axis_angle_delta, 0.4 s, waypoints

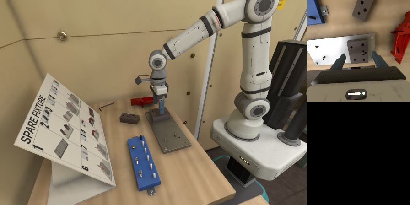R 437 -210 77, 0 0 -100, -18 -98 0, 82. Camera 722 318 473, -38 -76 -53, -89 46 -2

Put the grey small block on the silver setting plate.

position: 7.2 -3.0 1.6; rotation: 0.00 0.01 -1.00 17.1; gripper: 7.9
